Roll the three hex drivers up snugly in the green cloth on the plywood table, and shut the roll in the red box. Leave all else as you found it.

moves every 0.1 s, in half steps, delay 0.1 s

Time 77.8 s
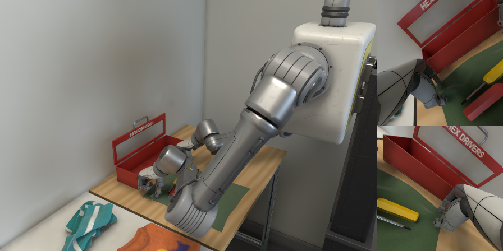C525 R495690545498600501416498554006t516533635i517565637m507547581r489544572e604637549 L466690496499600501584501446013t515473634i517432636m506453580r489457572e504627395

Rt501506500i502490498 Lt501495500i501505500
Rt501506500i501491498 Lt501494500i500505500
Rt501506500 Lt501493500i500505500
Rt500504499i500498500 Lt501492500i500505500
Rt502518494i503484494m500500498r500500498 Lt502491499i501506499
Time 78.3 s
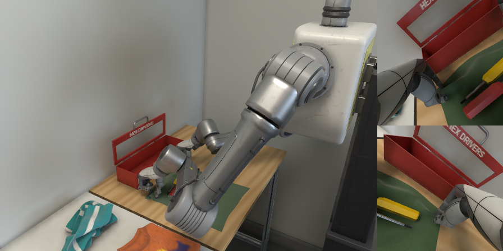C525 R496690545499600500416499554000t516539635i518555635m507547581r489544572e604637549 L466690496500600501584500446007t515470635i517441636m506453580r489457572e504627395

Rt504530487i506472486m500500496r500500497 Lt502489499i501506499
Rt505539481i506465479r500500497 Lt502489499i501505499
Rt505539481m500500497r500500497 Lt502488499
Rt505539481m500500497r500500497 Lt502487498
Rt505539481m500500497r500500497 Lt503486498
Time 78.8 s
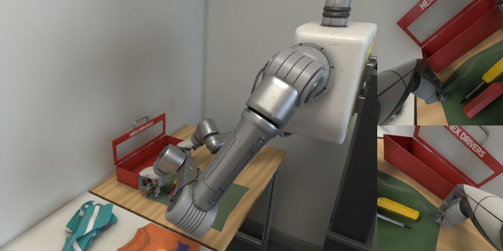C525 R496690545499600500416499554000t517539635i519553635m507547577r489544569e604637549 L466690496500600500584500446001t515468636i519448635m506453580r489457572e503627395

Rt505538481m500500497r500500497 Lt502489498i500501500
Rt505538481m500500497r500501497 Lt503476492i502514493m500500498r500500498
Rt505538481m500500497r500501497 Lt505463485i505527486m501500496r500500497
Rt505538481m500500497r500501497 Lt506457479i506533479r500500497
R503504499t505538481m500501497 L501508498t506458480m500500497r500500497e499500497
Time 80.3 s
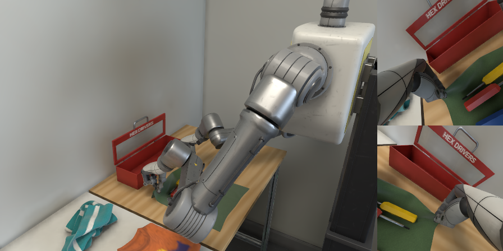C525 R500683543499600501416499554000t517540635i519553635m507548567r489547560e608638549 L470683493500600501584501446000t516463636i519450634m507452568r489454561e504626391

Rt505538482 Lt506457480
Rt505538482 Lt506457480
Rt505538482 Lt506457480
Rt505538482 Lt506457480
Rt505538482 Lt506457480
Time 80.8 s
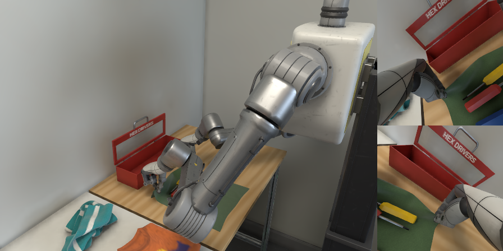C525 R500683543499600500416499554000t517540635i519553635m507548567r489547560e608638549 L470683493500600501584501446000t516463636i519450634m507451567r489454560e504626391

Rt505538482 Lt506457480
Rt505538482 Lt506457480
Rt505538482 Lt506457480
Rt505538482 Lt506457480
Rt505538482 Lt506457480
Rt505538482 Lt506457480
R511494493t505538482 L512494495t506457480
R527486481t505538482 L526486487t506457480
R547482467t505538482e530504496 L543484476498500499500t506457480e508498477
R561488457t505538482 L558486466t506457480e516500468
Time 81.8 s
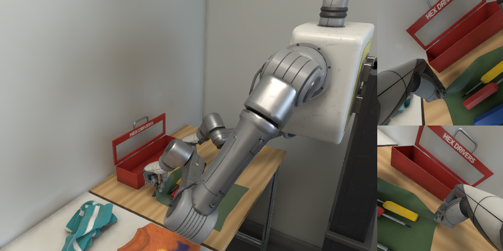C525 R501682542499600500416499554000t517540635i519553635m507548567r489547560e610638548 L472682492500600501584501446000t516463636i519450634m507451567r489454560e505626389

R566494457499500497500t505538482 L563494462t506457480e528506463
R565500459t505538482 L558502462t506457480e531508465
R560506463t505538482 L555508464t506457480e530506467
R556510465t505538482 L551510467t506457480
R549514470t505538482 L545512473t506457480
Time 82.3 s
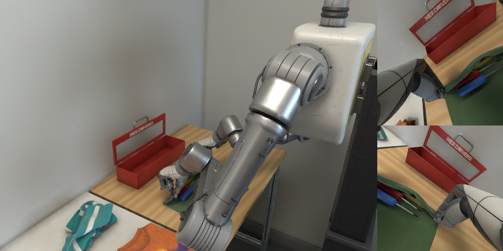C525 R519680530500600500416500554000t517540635i519553635m507548567r489547560e624640544 L488681482500600500584500446000t516463636i519450634m507451567r489454560e512627379

R539520476t505538482 L534520480t506457480
R529526485t505538481 L524524486t506457480
R520528489t505538481 L518526489t506457480
R513522494t505538482 L513520494t506457480
R506510497t505538482 L506510497t506457480
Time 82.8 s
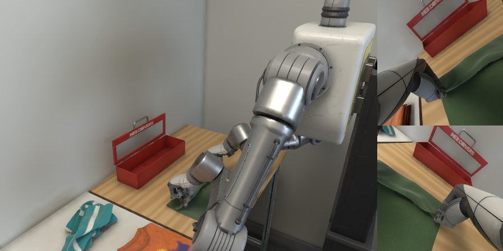C525 R528686524500600500416500554000t517540635i519553635m507548567r489547560e633641540 L496686477500600500584500446000t516463636i519450634m507451567r489454560e519629375

Rt505538482 Lt506457480
Rt505538482 Lt506457480
Rt505538482 Lt506457480
Rt505538481 Lt506457480
Rt505538481 Lt506457480
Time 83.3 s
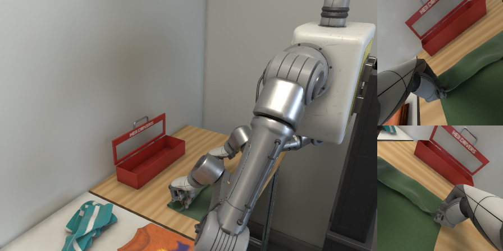C525 R529688524500600500416500554000t517540635i519553635m507548567r489547560e633641540 L497688476500600500584500446000t516463636i519450634m507451567r489454560e520629374

Rt505538482 Lt506457480
Rt505538482 Lt506457480
Rt505538482 Lt506457480
Rt505538482 Lt506457480
Rt505538482 Lt506457480
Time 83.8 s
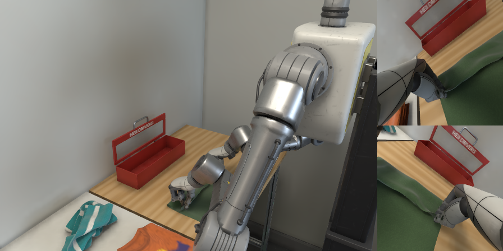C525 R529688524500600500416500554000t517540635i519553635m507548567r489547560e633641540 L497688476500600500584500446000t516463636i519450634m507451567r489454560e520629374

Rt505538481 Lt506457480
Rt505538481 Lt506457480
Rt505538482 Lt506457480
Rt505538482 Lt506457480
Rt505538482 Lt506458480
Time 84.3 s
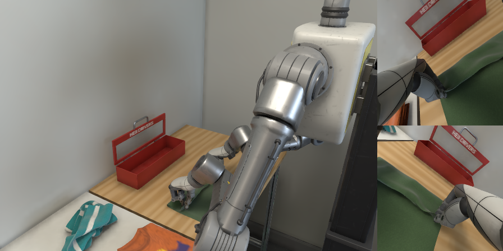C525 R529688524500600500416500554000t517540635i519553635m507548567r489547560e633641540 L497688476500600500584500446000t516463636i519450634m507451567r489454560e520629374

Rt503529487i504475486m500500503r500499502 Lt504467485i504522487m500501503r500501502
Rt501509495i500498497m500498507r500499506 Lt501487494i500500498m500501506r500502506
Rt499493499i497517501m500499508r500496508 Lt500503498i498482501m500503509r500502509
Rt498490500i497517500m500500507r500497508 Lt499507499i497480501m500501510r500500507
Rt498488501i497516500m500500503r500499505 Lt498510500i497480501m500500506r500501505
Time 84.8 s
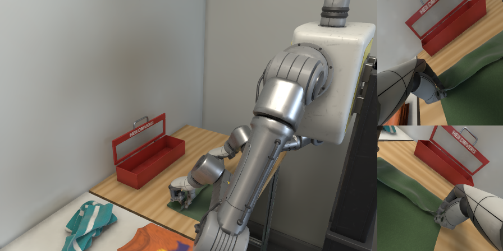C525 R529688524500600500416500554000t517541633i518558634m507547574r489545566e633641540 L497688476500600500584500446000t517461634i518445634m507453574r489456566e520629374

Rt499495501i499505500m500500502 Lt499505501i499493501
Rt500499500m500500502 Lt500501500
Rm500500502 Li500502500
Ri500499500m500500502 Li500502500
R503498499 L503496499
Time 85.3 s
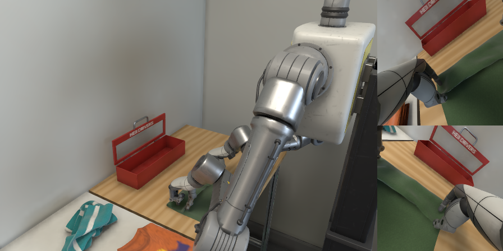C525 R529688524500600500416500554012t515531634i516572635m507547579r489543571e633641540 L497688476500600500584500446012t515469634i516428635m507453580r489457571e520629374

R503482499 L503480499
R503464499 L504462498e486490497
R513456494 L515456490
R529460485e518498501 L532460479
R557476468502500501500e542498491 L558476462
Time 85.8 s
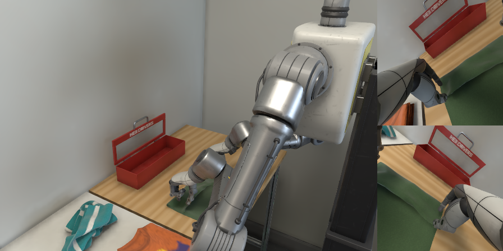C525 R530682523500600500416500554012t515531634i516571635m507547580r489544571e634641540 L498681475500600500584500446012t515469634i516429636m507453580r489457571e519628373

R579492453e566496477 L580492449
R583498451e570492473 L587500444502500501500
R577500454e568490474 L582500445
R559502465500500500500e552490481 L562502459
R541502477 L542502475
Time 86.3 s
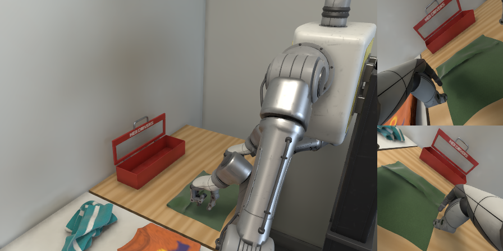C525 R549678512499600501416499554012t515531634i516571635m507547580r489544571e650639534 L518678462499600501584501446012t515469634i516429636m507453580r489457571e532626360

R521502491 L521502487
R506500497
hold
hold
R501514503500498500500t500498500i500502500 L502514501t500502500i500499500
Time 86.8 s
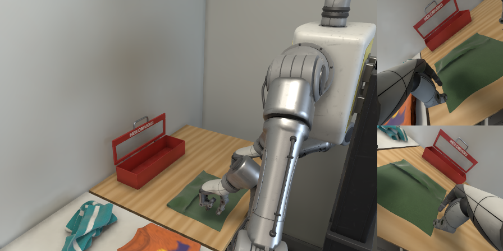C525 R554679509499600501416499554012t515531634i516571635m507547580r489544571e655638533 L523679459500600501584501446012t515469634i516429636m507453580r489457571e536625357

R501530503t499494500i500505500 L503528502t499505500i500495500
R501536503t499491500i500508500 L503532502500498500500t499508500i500492500
R500534504i500507500 L502532501t499508500i500492500e502504505
R501528503500498500500 L502530501
R502524501 L500526500
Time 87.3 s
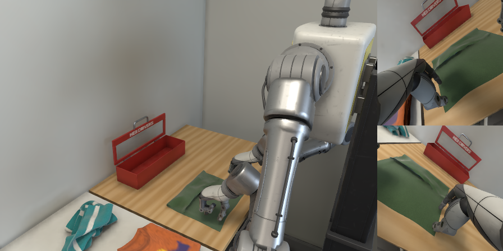C525 R554686510499600501415499553024t514523634i516579635m507547580r489544571e655638533 L523686459500600501585500447023t514477634i516422636m507453580r489457571e537626358

R500522500t500499500 L503522499
R500518500 L503518499
hold
L503506499
R502504501
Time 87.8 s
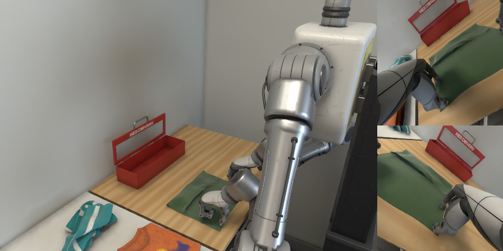C525 R553691510500600501415499552026t514521634i516580635m507547580r489544571e655638533 L523690459500600501585501447026t514479634i516420635m507453580r489457571e538627359

hold
Rt500501500i500499500 Lt500498500i500502500
Rt501504500i500495500 Lt501495500i500505500
R502506501 L502508501
R502508501i500495500 L502510501i500506500
Rt501504500i500494500 Lt501496500i500506500
R502510501 Li501507500
Ri500493499 L501512498t501496500i501508499
Rt501504500i501492499 Lt501495500i501509499
hold
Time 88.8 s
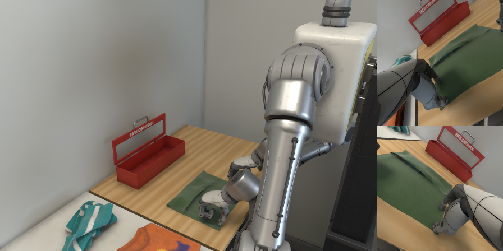C525 R553691510499600501415499552023t514523634i516577636m507547580r489544571e655638533 L523690459499600501585501447022t514477634i516423636m507453580r489457571e538627359

Ri500495500 Li500505500
Rt501504500i500496500 Lt501496500i500505500
Ri500495500 Lt501495500i500506500
Rt501505500i501494500 Lt501494500i501507500
Rt501505500 Lt501494500i501507500
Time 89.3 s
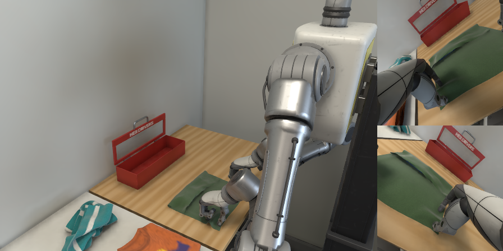C525 R553691510499600501415499552018t514525634i516571636m507547580r489544571e655638533 L524690459500600501585501447016t514474634i516430636m507453580r489457571e538627359

Rt501505500i501493500 Lt501494500i501508499
Rt501505500i501492499 Lt501495500i501509499
Rt501505500i501492499 Lt501495500i501510499
Rt501504500i501491499 Lt501495500i502510499
Rt501504500i501491499 Lt501495500i502512498
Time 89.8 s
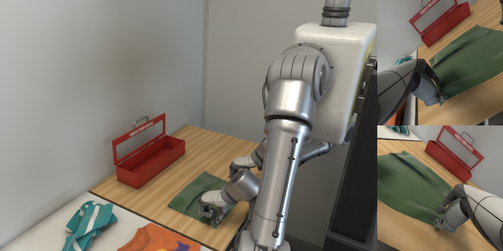C525 R553690510498600501415498552010t515531634i517568637m507547580r489544571e655638533 L523690460499600502585502447007t516467634i516434637m507453580r489457571e538627359

Rt500504500i501490499 Lt501495500i502513497
Rt501504500i502489498 L507512495497500498500t501495500i502513497
Rt501504500i502487497 Lt501496500
Rt501504500i502487497 Lt500496499i501508498
Rt501504500 Lt502483493i504522491m500500498r500499498
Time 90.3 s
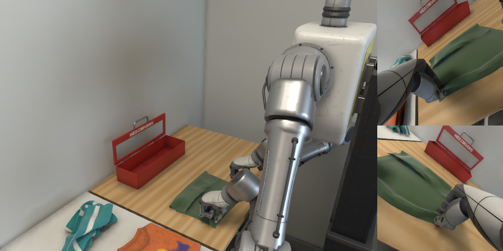C525 R553690510498600502415497552000t516538634i517562637m507547580r489544571e655638533 L524690459499600501585501447000t517459634i518443636m507453580r489457571e538627359

Ri501494498 Lt504471486i507534482m500500496r500500497
R503510499t500505498i501491497 Lt504467483i508537479r500500497
Rt502518493i504478491m500500497r500500497 Lt504467484m500500497r500500497
Rt504530486i507466482 Lt504467484m500500497r500500497
Rt504533484i508464480m500500496r500500497 Lt504467484m500500497r500500497
